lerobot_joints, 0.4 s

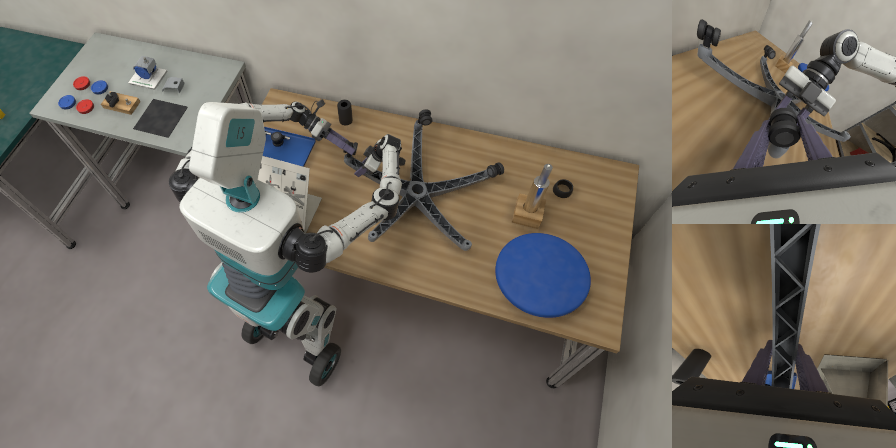R joints 74 18 -88 47 111 -67 105, 593 -64 95, -5 50 -86, -100 -9 0, 39. L joints 87 19 -125 54 11 49 116, 604 -23 190, 7 -90 -43, -69 -36 63, 49. Torso joints 366. Base. Camera -418 -763 1806, 38 33 -87, 53 -84 -9
{"right_j1.pos": 74.1, "right_j2.pos": 18.2, "right_j3.pos": -88.3, "right_j4.pos": 46.6, "right_j5.pos": 111.3, "right_j6.pos": -66.9, "right_j7.pos": 104.7, "right_grip.pos": 30, "left_j1.pos": 87.2, "left_j2.pos": 18.9, "left_j3.pos": -124.6, "left_j4.pos": 53.8, "left_j5.pos": 11.5, "left_j6.pos": 48.8, "left_j7.pos": 116.3, "left_grip.pos": 39, "t1.pos": 365.5, "forward.pos": 0.0, "left.pos": 0.0, "turn_left.pos": 0.0}

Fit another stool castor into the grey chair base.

{"right_j1.pos": 74.2, "right_j2.pos": 18.5, "right_j3.pos": -88.7, "right_j4.pos": 47.3, "right_j5.pos": 110.8, "right_j6.pos": -66.2, "right_j7.pos": 106.1, "right_grip.pos": 22, "left_j1.pos": 87.2, "left_j2.pos": 19.4, "left_j3.pos": -124.6, "left_j4.pos": 54.6, "left_j5.pos": 11.5, "left_j6.pos": 48.0, "left_j7.pos": 116.1, "left_grip.pos": 52, "t1.pos": 365.7, "forward.pos": 0.0, "left.pos": 0.0, "turn_left.pos": 0.0}
